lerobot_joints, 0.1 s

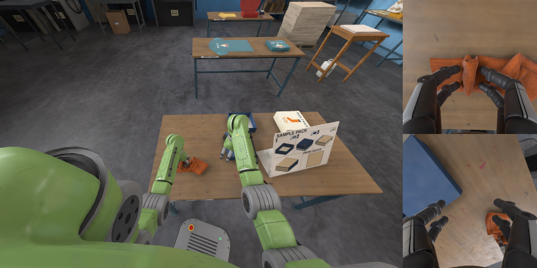R joints -22 6 53 44 133 130 -9, 534 -13 150, 0 0 -100, -96 26 0, 90, tips 18 -53 147, 18 53 147, -18 53 147, -18 -53 147. L joints 11 -21 51 63 36 -112 136, 433 266 23, 0 0 -100, 34 -94 0, 33, tips 18 24 146, 18 -25 146, -18 -27 146, -18 25 146. Torso joints 822. Base. Camera 105 23 841, 58 18 -79, 30 -96 0
{"right_j1.pos": -22.2, "right_j2.pos": 6.1, "right_j3.pos": 53.4, "right_j4.pos": 43.9, "right_j5.pos": 133.2, "right_j6.pos": 129.6, "right_j7.pos": -9.2, "right_grip.pos": 71, "right_thumb_x.pos": 18.4, "right_thumb_y.pos": -53.1, "right_thumb_z.pos": 146.7, "right_index_x.pos": 18.4, "right_index_y.pos": 52.6, "right_index_z.pos": 146.6, "right_middle_x.pos": -18.4, "right_middle_y.pos": 53.1, "right_middle_z.pos": 147.0, "right_ring_x.pos": -18.4, "right_ring_y.pos": -53.0, "right_ring_z.pos": 146.8, "left_j1.pos": 10.9, "left_j2.pos": -21.5, "left_j3.pos": 50.6, "left_j4.pos": 62.7, "left_j5.pos": 36.4, "left_j6.pos": -112.0, "left_j7.pos": 135.6, "left_grip.pos": 26, "left_thumb_x.pos": 18.1, "left_thumb_y.pos": 24.1, "left_thumb_z.pos": 146.3, "left_index_x.pos": 18.4, "left_index_y.pos": -24.9, "left_index_z.pos": 146.2, "left_middle_x.pos": -18.4, "left_middle_y.pos": -26.9, "left_middle_z.pos": 146.2, "left_ring_x.pos": -18.4, "left_ring_y.pos": 25.3, "left_ring_z.pos": 146.4, "t1.pos": 821.6, "forward.pos": 0.0, "left.pos": 0.0, "turn_left.pos": 0.0}

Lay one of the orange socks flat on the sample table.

{"right_j1.pos": -22.2, "right_j2.pos": 6.1, "right_j3.pos": 53.4, "right_j4.pos": 43.9, "right_j5.pos": 133.3, "right_j6.pos": 129.6, "right_j7.pos": -9.2, "right_grip.pos": 71, "right_thumb_x.pos": 18.4, "right_thumb_y.pos": -53.2, "right_thumb_z.pos": 146.7, "right_index_x.pos": 18.4, "right_index_y.pos": 53.0, "right_index_z.pos": 146.5, "right_middle_x.pos": -18.4, "right_middle_y.pos": 53.4, "right_middle_z.pos": 146.9, "right_ring_x.pos": -18.4, "right_ring_y.pos": -53.4, "right_ring_z.pos": 146.8, "left_j1.pos": 10.6, "left_j2.pos": -21.4, "left_j3.pos": 50.6, "left_j4.pos": 62.6, "left_j5.pos": 36.4, "left_j6.pos": -112.0, "left_j7.pos": 135.9, "left_grip.pos": 21, "left_thumb_x.pos": 18.1, "left_thumb_y.pos": 20.2, "left_thumb_z.pos": 146.3, "left_index_x.pos": 18.4, "left_index_y.pos": -20.9, "left_index_z.pos": 146.2, "left_middle_x.pos": -18.4, "left_middle_y.pos": -22.9, "left_middle_z.pos": 146.2, "left_ring_x.pos": -18.4, "left_ring_y.pos": 20.3, "left_ring_z.pos": 146.4, "t1.pos": 821.6, "forward.pos": -0.1, "left.pos": 0.0, "turn_left.pos": 0.0}
